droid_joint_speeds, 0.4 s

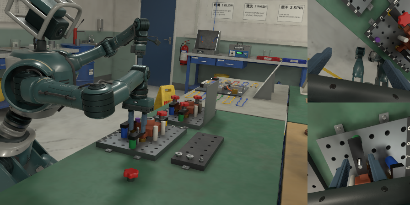R joints 92 41 -82 111 -86 98 8, 417 -146 90, 1 0 -100, -88 47 -1, 40. L joints 113 46 -78 96 -70 115 -124, 425 225 263, 0 0 -100, 0 -100 0, 110. Torso joints 271. Base. Camera 376 -1268 467, 8 97 -24, 100 -7 7

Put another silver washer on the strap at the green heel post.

[0.08, -0.02, 0.06, -0.04, 0.09, 0.09, 0.00, 0.64, 0.00, 0.00, 0.00, 0.00, 0.00, 0.00, 0.00, 0.00, 0.000, 0.000, 0.000, 0.000]
